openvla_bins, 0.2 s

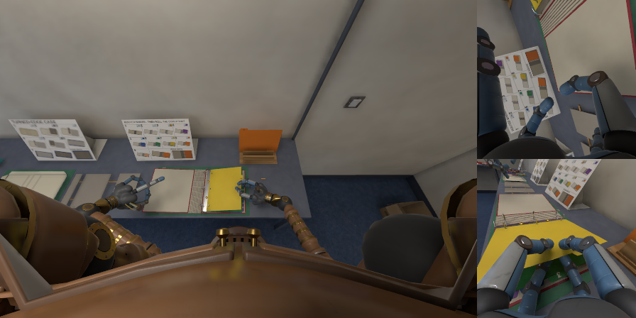R 6 174 994, -86 -23 45, 50 -24 83, 22, tips 0 -21 178, 20 0 178, -1 21 178, -20 0 178. L -507 151 886, 29 -22 93, 44 90 7, 24, tips 0 22 162, 143 0 160, 0 -22 163, -146 0 158. Base. Head 0 60. Camera 1011, 0 -50 -87

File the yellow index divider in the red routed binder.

131 132 135 117 146 118 46 128 124 129 132 128 128 129 131 128 125 128 128 128 128 128 128 128 128 31 128 128 128 128 128 128 128 128 128 128 128 128 128 128 128 128 128
